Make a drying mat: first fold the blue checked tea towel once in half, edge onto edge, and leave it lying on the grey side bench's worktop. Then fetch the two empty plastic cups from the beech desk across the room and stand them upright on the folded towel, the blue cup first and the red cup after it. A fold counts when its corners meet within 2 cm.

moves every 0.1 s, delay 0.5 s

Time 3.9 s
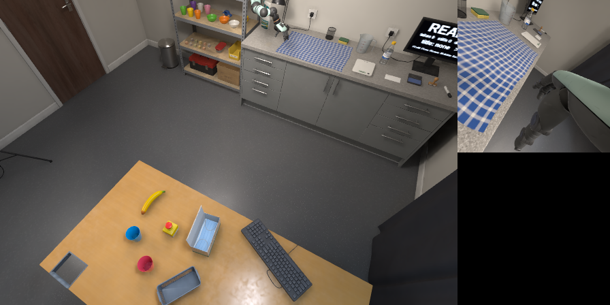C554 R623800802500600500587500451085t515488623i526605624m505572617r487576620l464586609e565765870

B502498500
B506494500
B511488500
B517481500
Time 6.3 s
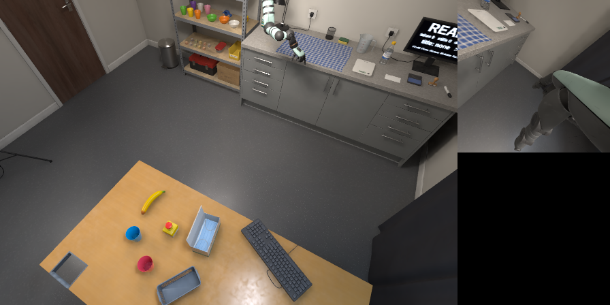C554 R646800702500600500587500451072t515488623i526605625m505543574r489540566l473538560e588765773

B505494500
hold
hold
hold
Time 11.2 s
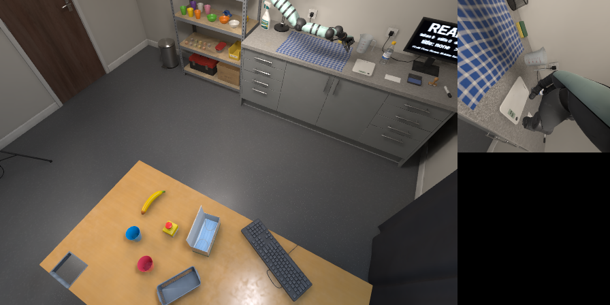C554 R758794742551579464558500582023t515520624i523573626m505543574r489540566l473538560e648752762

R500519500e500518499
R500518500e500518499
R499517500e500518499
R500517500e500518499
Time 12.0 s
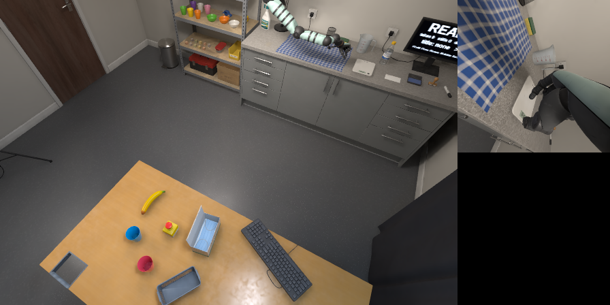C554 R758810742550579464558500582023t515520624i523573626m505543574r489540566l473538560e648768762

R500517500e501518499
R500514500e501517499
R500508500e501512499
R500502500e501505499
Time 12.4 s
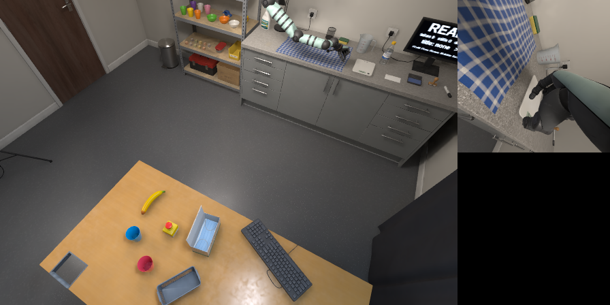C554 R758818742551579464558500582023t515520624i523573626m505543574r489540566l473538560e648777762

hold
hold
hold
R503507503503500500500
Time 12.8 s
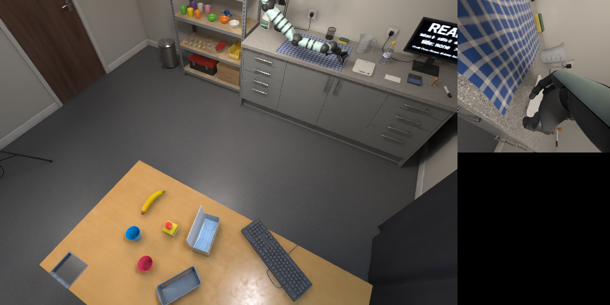C554 R758826742551579464558500582023t515520624i523573626m505543574r489540566l473538560e648785762

R506513505505500499500
R507519506506500497500
R507523507507500497500
R505521505
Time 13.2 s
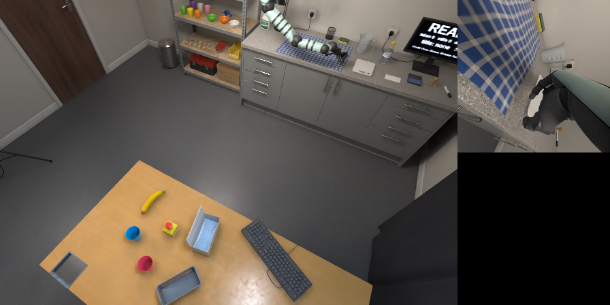C554 R758826741551579464558500582023t515520624i523573626m505543574r489540566l473538560e648786761

R503516502502499499500
R500515501
R500512499
R500507500
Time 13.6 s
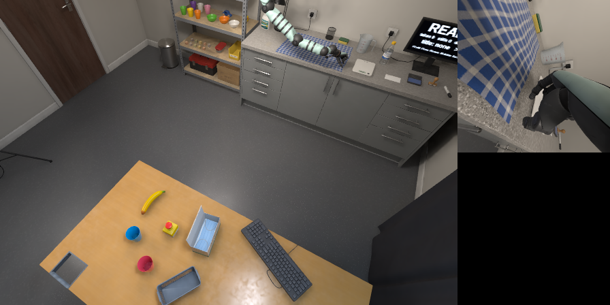C554 R761833744552580470558492581023t515520624i523573626m505543574r489540566l473538560e649784761

hold
hold
R500501500
R500502500
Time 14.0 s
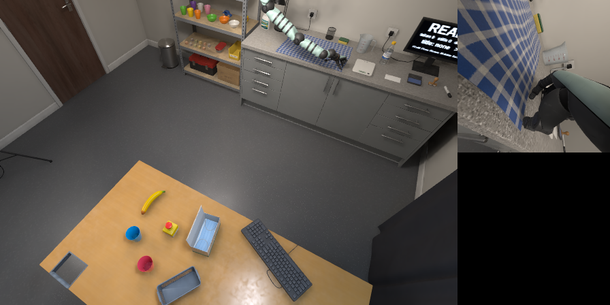C554 R762840745554580473557489582023t515520624i523573626m505543574r489540566l473538560e651780760

hold
R500502500
hold
Rt501499500
hold
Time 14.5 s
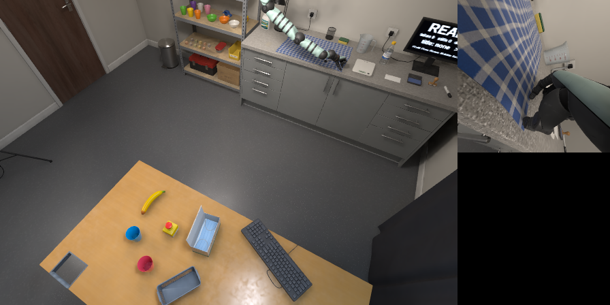C554 R762841745554580473557489582023t515520624i523573626m505543574r489540566l473538560e652780760

hold
hold
R499502500
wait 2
R499503500t502499501
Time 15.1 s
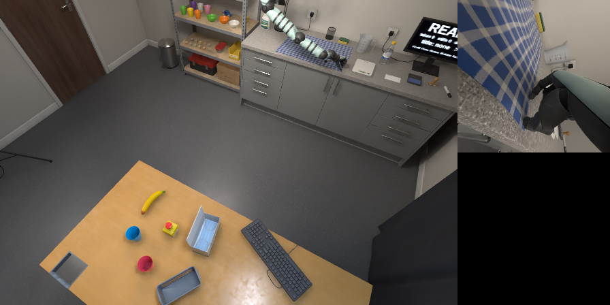C554 R762841745554580473557489582023t514520624i523573626m505543574r489540566l473538560e652779760

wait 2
R499503501501501500500t501503500i500497500
R500502503t501508499i499492499m500500499r500500499l500500499
R501502504502501499500t502517496i499484496m500500497r500500497l500500497
R501502505502501499500t503525493i498478493
R501502504502502499500t503520494i499483494m500500497r500500497l500500497
R502501504502502498500t501509498i499493498m500500497r500500497l500500498
R501502504503503498500t501503500i500496499m500500497l500500498
R501503504503503499500t501506499i499493498m500500497r500500497l500500498
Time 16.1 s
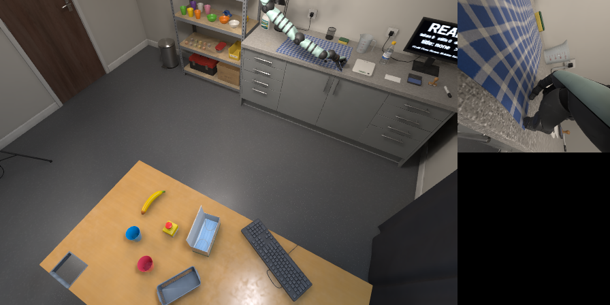C554 R762841745553580473558489581020t514522624i523570625m505543574r489540566l473538559e652780761

R501503504503502499500t502509497i499489496m500500497l500501498
R502502504t502511496i499487495m500500497r500501497l500501498
R501502504500501500500i499487495m500500497l500501498
R501501503t503512496m500500497r500501498l500501498
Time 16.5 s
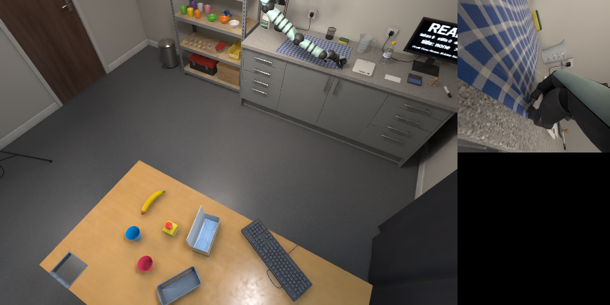C554 R763842747554580474560486579000t515541620i521555621m505544570r489540562l473538556e651782762

R500502502500500500500t503513496i499487495m500501498r500501498
Ri499487494m500501498l500501499
Rt503514495i499486494r500501499
R500503501
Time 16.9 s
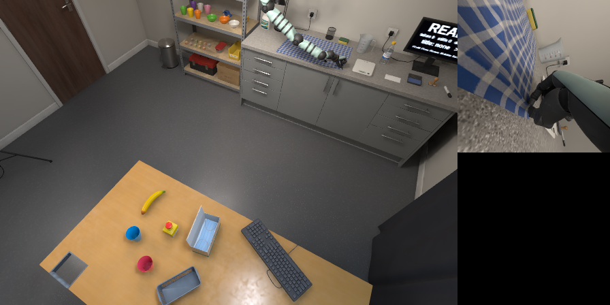C554 R764842748555580475562481576000t514541620i521554622m505544566r489540559l473538553e650784763

Ri499485493r500501500
Rt504515494
hold
hold
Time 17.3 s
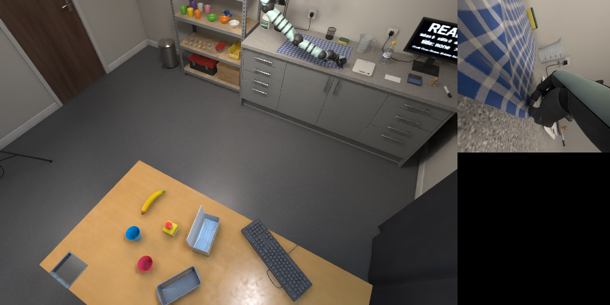C554 R764842749555580475562482576000t514542621i521553623m505545563r488542556l472540551e650785764

R498497503497499500500
R496492507493498499500i499485493
R494486512488496498500
R492478515485495496500t502508497i499491496
R489472519485496494500t502503500i500496499
R485470522485497492500t503504499i500494498
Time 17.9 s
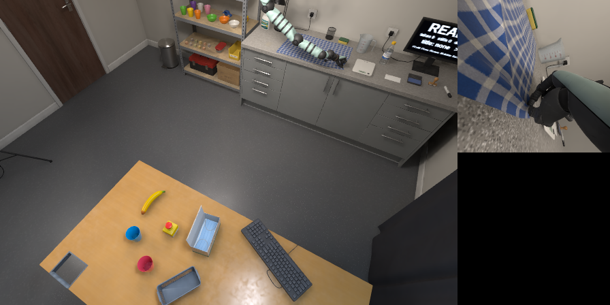C554 R764842749555579474562482576000t514542622i521553623m505545562r488543556l472540551e650785764

R482467525486499489500t503508497i499491496
R478464528488500486500t503511496i499487494
R474464531490499485500t504513495i499486493
R473466531490499484500t504515494i499484492
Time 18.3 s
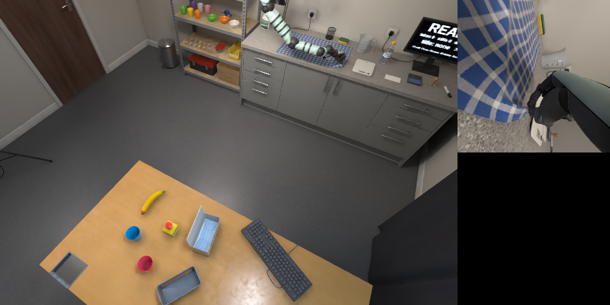C554 R761833754560571464557494582000t513542622i521553623m505545562r488543556l472540551e644796770

R471469531490500483500t504516494i499483492
R469472532490499484500
R468473532489499484500
R468474531489499483500t504516493i499482491
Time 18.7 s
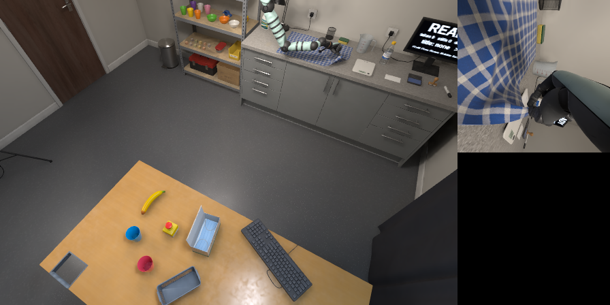C554 R753818766572551453555500584000t513542622i521553624m505545562r488543556l472540551e632810781

R468477531490499484500i499486493
R471478529491499485500i499486493
R480483520493499489500t503495503i500505503m500499512r500497510l501498509
R491493508t503497503i500503503
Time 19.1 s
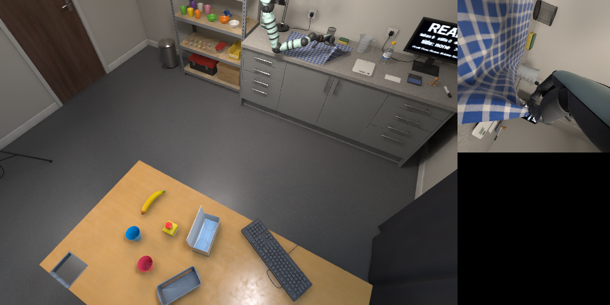C554 R739804780582525448553500585000t513545622i521550623m505545562r488543556l472540551e615821793

Ri500500502
R500500500t502500500i500497499
R500500500t502511496i499488495m500500498r500500499l500500499
Rm500500497r500500497l500500497
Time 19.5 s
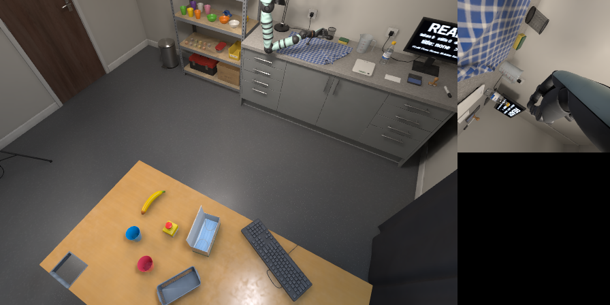C554 R726793793585499448552500585000t512546621i521550623m505544563r488543556l472540551e597826801

Rt502504499i500496499m500500497
Rm500500497r500500497l500500497
R501501499501500501500t502503499i500497499m500500497r500500497
R503504497504501503500m500500497r500501498l500501498
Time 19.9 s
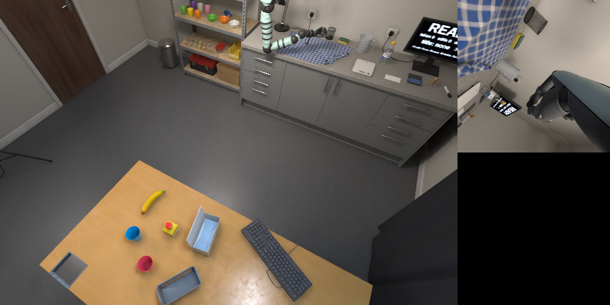C554 R725791793585496448552500585000t514542624i521551625m505544574r489540566l473538560e594826802

R506507495508503505500t501502499i500498499m500500499
R508509493511504506500t501499500i500501500m500500502r500500502l500500502
R510511491513504508500t501495500i500504500m500500505r500499505l500499504
R511512489514504509500t501492500i501507500m500500505r500499505l500499504
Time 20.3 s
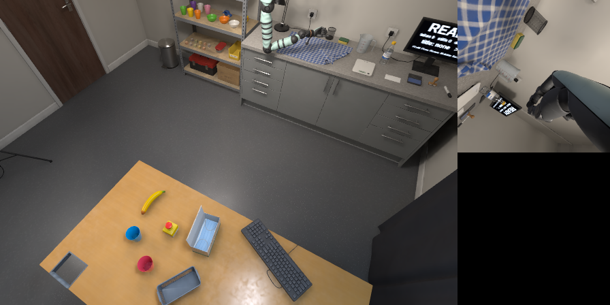C554 R725791793585496448552500585000t514543624i521551626m505544570r489540562l473538556e594826802

R512513489514505509500t501495500i501504500
R511513490514505509500t500495500i500505500l500500501
R511513490515504509500t500497501m500500501
R511512489515504509500t500496500i500504500
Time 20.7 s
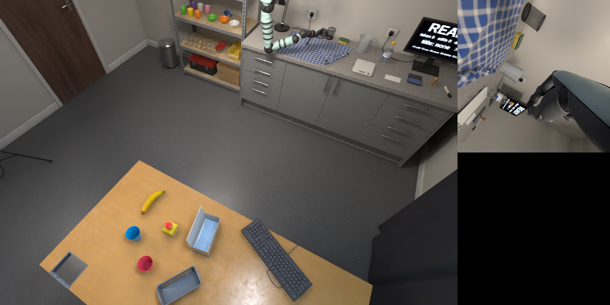C554 R728795791583510445556493583000t514541624i521552626m505544570r489541562l473538556e597826801

R512513488514505509500i500503500
R512513489514505509500t500496500i500504500
R512512489515505509500
R512513488515504509500t500496500i500503500
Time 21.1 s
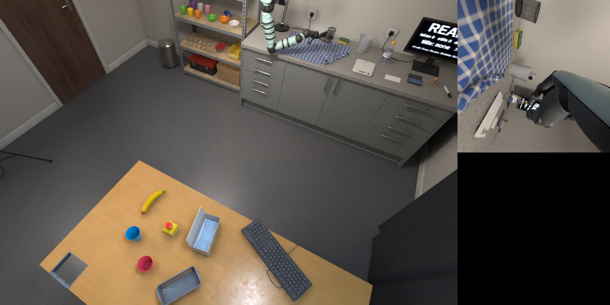C554 R733802786576534444563484576001t515535624i521558625m505544574r489540566l473538559e604824800

R512513489514504509500i500503500
R511513488514504509500t500497500i500503500
R512513488515505509500t500497500i500503500
R512514487515505509500t500497500i500503500
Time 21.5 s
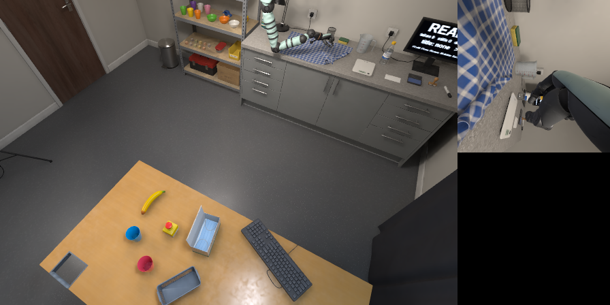C554 R737809781566556449571478567008t515530624i522563625m505544574r489540566l473538559e613822797

R512514488514504509500t500496500i500503500
R512514488514504509500i500503500
R512513488514505508500t500497500i500503500
R511512489514504508500t500497500i500503500
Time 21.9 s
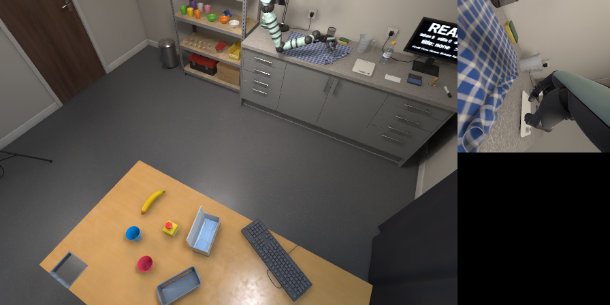C554 R742815776554574460578474557013t514527624i522566625m505544574r489540566l473538559e622817791

R509511491512503507500t500497500i500503500
R507507492508503505500t501498500
R503505496505502503500
hold
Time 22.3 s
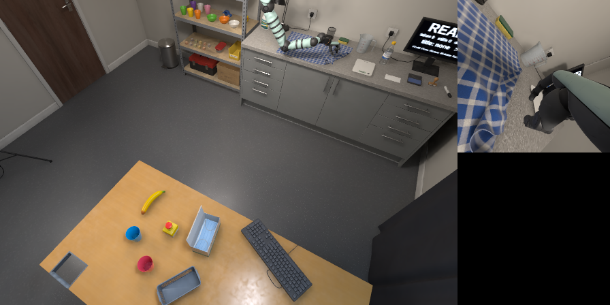C554 R747822772540588474585474545019t514523624i523570625m505544574r489540566l473538559e632811784

hold
hold
R501510500
R501519500
